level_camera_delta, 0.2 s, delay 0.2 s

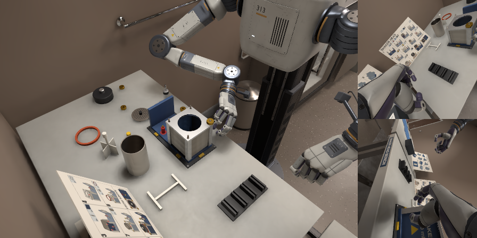R 121 721 648, -55 70 -44, 30 -33 -90, 36, tips 15 21 125, 24 72 125, 7 73 125, -10 40 66, -22 39 60. L 315 580 359, 0 100 0, 97 0 25, 20, tips 17 -23 106, 17 -72 108, 6 -44 74, -10 -40 66, -22 -39 59. Base. Camera 1678, -2 71 70, 100 3 0

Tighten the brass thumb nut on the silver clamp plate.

R500415502534502458499t500499500i500500500m500500500r500500500l500500500 L500500500500500500499t500500501i500500500m500501500r500500500l500500500 B500500500
